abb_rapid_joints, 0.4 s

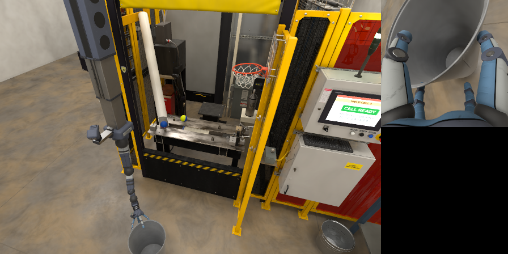R joints -34 -2 48 -13 7 161, 276 271 386, 52 61 -59, -27 -54 -80, 150, tips 0 -86 147, 86 0 147, 0 86 147, -86 0 147. Torso joints 156. Base. Camera 954 1041 2207, -74 -32 -60, -40 92 1
MoveAbsJ [-33.8,-2.4,48.3,-12.8,6.6,160.7], vmax, fine, tool0;
g_MoveTo 150.1;
Set_thumb [0.0,-85.9,146.6];
Set_index [85.7,0.0,146.7];
Set_middle [0.0,85.8,146.7];
Set_ring [-85.9,0.0,146.6];
Set_torso [155.6];
Set_base [0.0,0.0,0.0];

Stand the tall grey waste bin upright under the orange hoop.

g_MoveTo 117.4;
Set_thumb [0.0,-60.8,153.1];
Set_index [81.6,0.0,146.7];
Set_middle [0.0,67.6,151.2];
Set_ring [-81.8,0.0,146.6];
Set_base [0.1,0.1,0.0];
